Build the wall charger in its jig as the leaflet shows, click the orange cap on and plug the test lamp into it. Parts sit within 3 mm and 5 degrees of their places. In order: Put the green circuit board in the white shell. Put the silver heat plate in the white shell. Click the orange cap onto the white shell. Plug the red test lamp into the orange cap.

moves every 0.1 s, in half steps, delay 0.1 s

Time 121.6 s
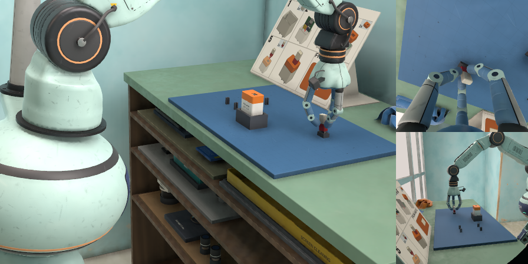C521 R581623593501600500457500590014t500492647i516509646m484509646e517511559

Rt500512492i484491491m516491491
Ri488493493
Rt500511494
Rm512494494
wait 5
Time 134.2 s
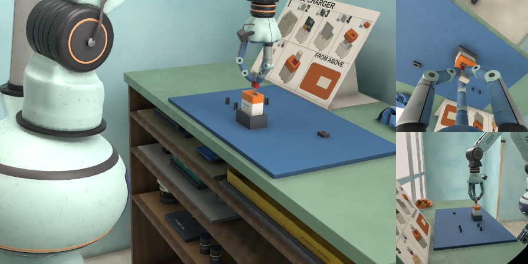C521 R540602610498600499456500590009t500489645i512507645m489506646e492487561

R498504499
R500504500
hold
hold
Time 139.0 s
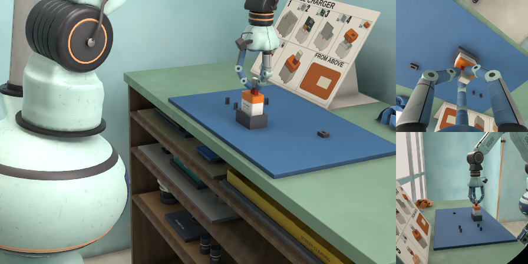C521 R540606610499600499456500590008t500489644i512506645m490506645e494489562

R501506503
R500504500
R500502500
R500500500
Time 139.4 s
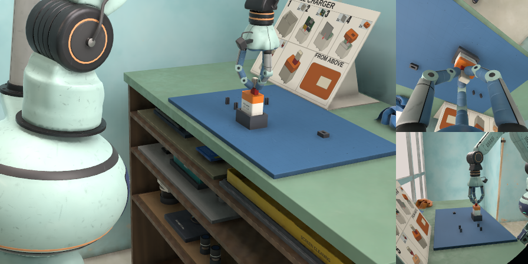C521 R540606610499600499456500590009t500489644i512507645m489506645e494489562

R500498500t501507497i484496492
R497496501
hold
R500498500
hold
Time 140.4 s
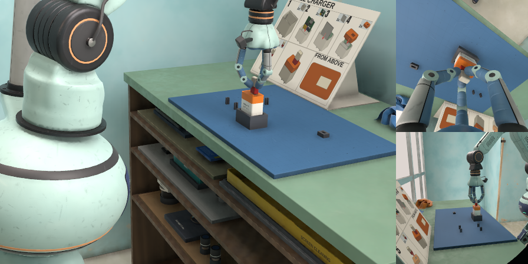C521 R539605610499600499456500590009t500489644i512507645m489506646e493489562

hold
R500506500
R501508498
R501510498
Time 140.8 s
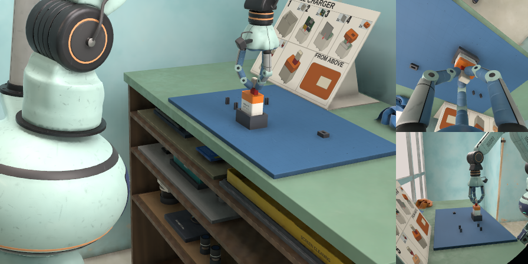C521 R539606610499600499456500590009t500489644i512507645m489506645e493488562

R500512500
R500514500
R500514500
R500514500
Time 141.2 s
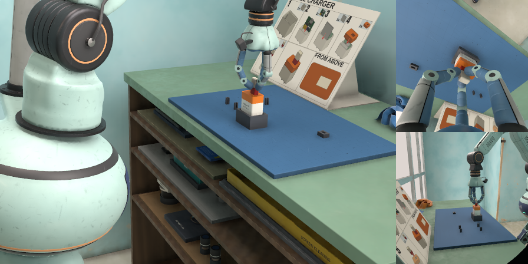C521 R540606610499600499456500590008t500489644i512507645m489506645e494489562

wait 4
R500512500
R498508499
R500504500
R500504500t500505498i489497495m513495493
R500504500t500502499i496499498m505498498
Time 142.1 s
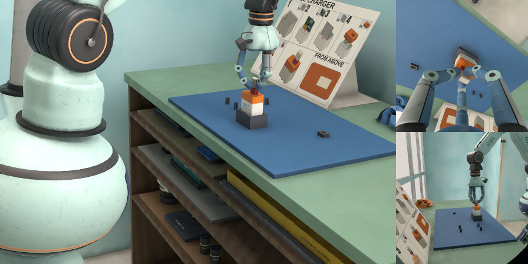C521 R540606610499600499456500590009t500489644i512507645m489506645e493489562

Rt500499500i501500500m499500500
R500504500t500497500i502501500m497501500
Rt500495500i504502500m496502500
Rt500488501i509506501m491506501
Ri509506501m491506501
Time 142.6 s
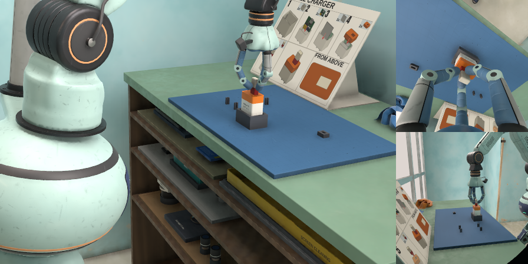C521 R540606610499600499456500590016t500485645i515508645m486507645e494489562

Rt500492501i505503501m494504501
Rt500497501
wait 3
R500498500
R500494500
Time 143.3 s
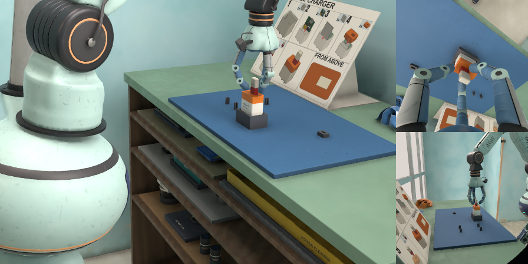C521 R539606610499600499456500590033t500475646i521512646m479512647e494489562

R500488500
R501480498
R502470496
R502462496
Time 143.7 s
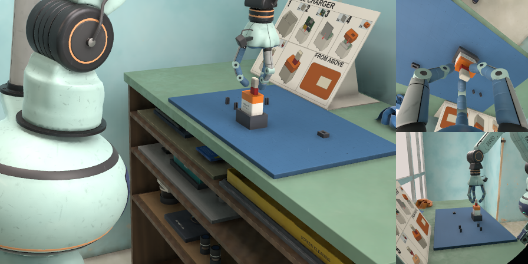C521 R540603610499600499456500590033t500475646i521512646m479512647e492487560

R502458496
R500458494
R501460492501500498500
R500464489
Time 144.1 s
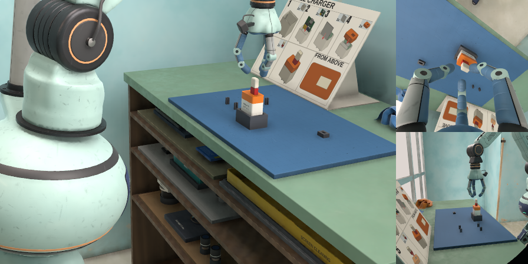C521 R540594608499600499456500590033t500475646i521512646m479512647e489483557

R500466485
R503470477
R504474474
R503480471500500500500
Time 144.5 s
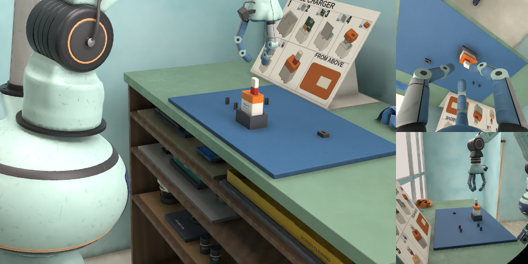C521 R540586604500600500456500590033t500475646i521512646m479512647e486479552

R504484469
R502488468
R501490470
R500494478
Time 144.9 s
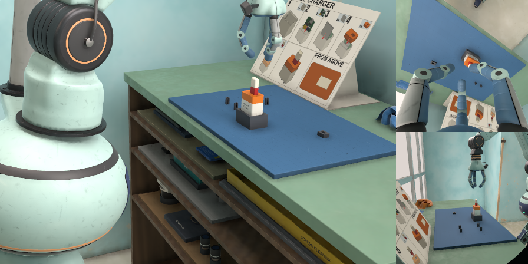C521 R541583597500600500456500590033t500475646i521512646m479512647e484477548

R501496487
hold
R501500498
hold
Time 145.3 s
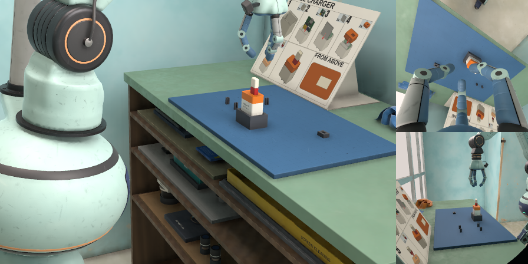C521 R541582595500600500456500590033t500475646i521512646m479512647e483476547

hold
hold
hold
hold
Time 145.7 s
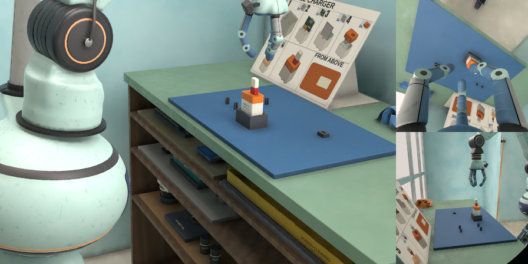C521 R541582595500600500456500590033t500475646i521512646m479512647e483476547

hold
hold
hold
hold
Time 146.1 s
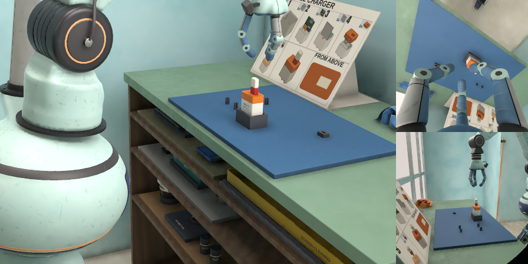C521 R541582595500600500456500590033t500475646i521512646m479512647e483476547

done
